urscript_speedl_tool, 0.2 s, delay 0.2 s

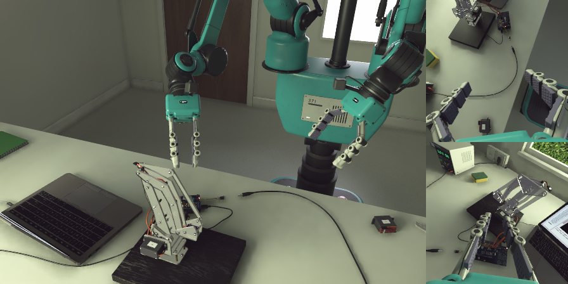R -65 456 685, 8 57 -82, -99 -6 -13, 30. L 261 453 711, -56 82 -12, -20 0 98, 116. Camera 635, 0 52 86, 100 0 0

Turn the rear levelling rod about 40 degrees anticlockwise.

speedl(in_tool([0.043, 0.062, 0.027, -0.36, 0.25, 0.57]), a=5) # right
rq_move(189) # right
speedl(in_tool([0.000, 0.000, 0.000, 0.00, 0.00, 0.00]), a=5) # left
rq_move(0) # left
